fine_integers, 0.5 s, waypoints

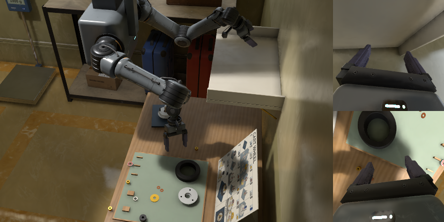R 344 -241 96, 10 -33 -94, -83 -54 10, 88. L 662 243 462, 59 38 -71, -22 93 31, 94. Base. Camera 529 -1406 1459, -14 71 -69, 98 18 -2
34390,-24089,9638,25360,-13416,3582,8753,66237,24319,46205,-1317,24125,4880,9400,0,0,0

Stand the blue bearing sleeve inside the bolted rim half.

38726,-35759,8843,23192,-14902,4840,8753,66249,24349,46220,-1318,24129,4895,9400,-4,10,0
